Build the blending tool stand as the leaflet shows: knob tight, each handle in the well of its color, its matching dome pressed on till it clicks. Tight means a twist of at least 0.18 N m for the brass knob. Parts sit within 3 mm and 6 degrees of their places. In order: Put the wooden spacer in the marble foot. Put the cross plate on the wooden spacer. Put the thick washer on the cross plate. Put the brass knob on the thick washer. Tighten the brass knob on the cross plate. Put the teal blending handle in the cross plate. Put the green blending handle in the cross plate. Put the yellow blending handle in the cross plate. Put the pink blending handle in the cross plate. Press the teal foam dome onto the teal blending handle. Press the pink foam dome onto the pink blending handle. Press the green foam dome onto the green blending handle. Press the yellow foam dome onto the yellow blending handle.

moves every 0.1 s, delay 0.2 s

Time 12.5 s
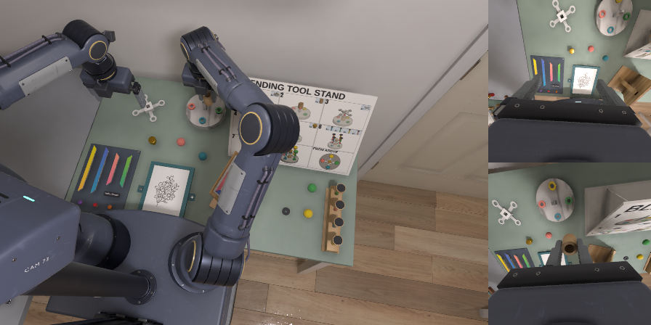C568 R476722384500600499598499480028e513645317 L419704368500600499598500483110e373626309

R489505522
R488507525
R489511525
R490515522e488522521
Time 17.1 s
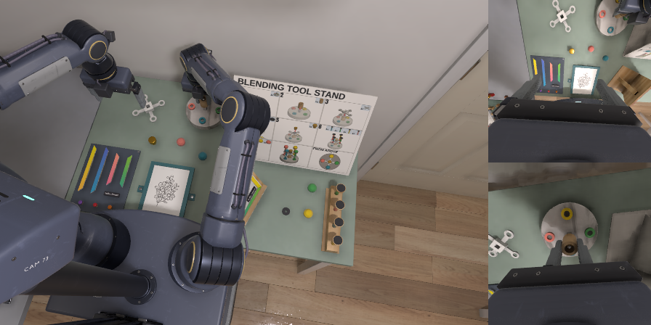C568 R469759403501600500598499480028e503670339 L419704368500600499598500483110e373626308

R500501499
R500503499
R500506499499500500500
R500508500e502510503
R501511499
R501512499
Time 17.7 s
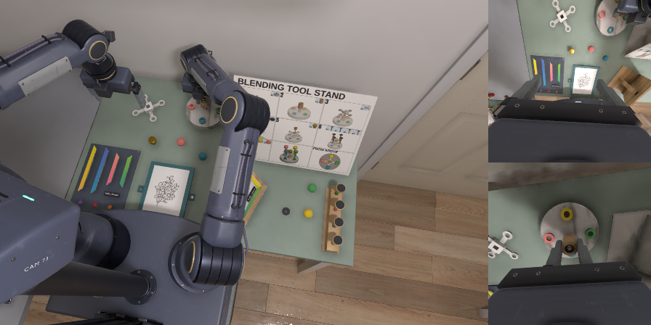C568 R469761404501600499598499480028e502671340 L419704368500600499598500483110e373626308

R500511499
R500510498
R500507498
R500504499
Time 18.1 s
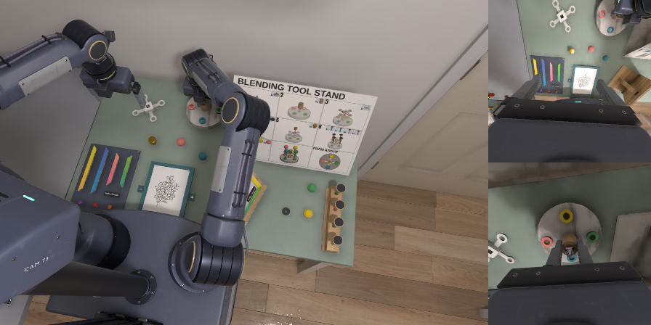C568 R469766404500600499598499480028e503675341 L419704368500600499598500483110e373626308

hold
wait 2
R500501499500499500518
hold
hold
